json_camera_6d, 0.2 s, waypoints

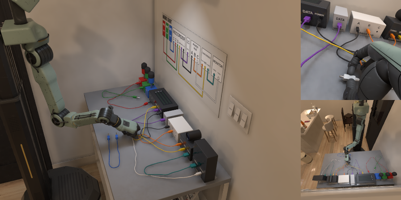R -119 213 1745, 5 62 78, 100 0 -6, 0, tips 22 43 128, 30 67 131, 8 54 76, -13 51 67. Base. Camera 1894, -1 -85 -52
{"arm": {"position": [-0.119, 0.213, 1.745], "rotation": [0.031, -0.781, 0.624, 0.998, -0.004, -0.055], "gripper": 0.000, "thumb": [0.022, 0.043, 0.128], "index": [0.030, 0.067, 0.131], "middle": [0.008, 0.054, 0.076], "ring": [-0.013, 0.051, 0.067]}, "base": [0.000, 0.000, 0.000]}

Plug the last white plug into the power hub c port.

{"arm": {"position": [-0.117, 0.194, 1.731], "rotation": [0.039, -0.781, 0.624, 0.998, -0.001, -0.063], "gripper": 0.000, "thumb": [0.024, 0.059, 0.120], "index": [0.027, 0.054, 0.121], "middle": [0.008, 0.054, 0.076], "ring": [-0.013, 0.051, 0.067]}, "base": [0.000, 0.000, 0.000]}
